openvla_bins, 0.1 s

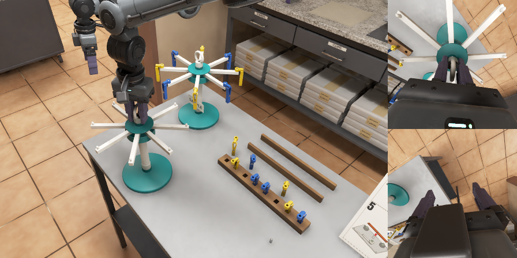R -369 -235 1094, -8 75 65, -39 -63 67, 94. L -154 -34 841, 0 73 68, -96 -18 19, 25. Base. Camera 1594, 0 -73 -68

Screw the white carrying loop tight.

128 128 128 128 128 128 255 128 128 128 128 160 157 1 128 128 128
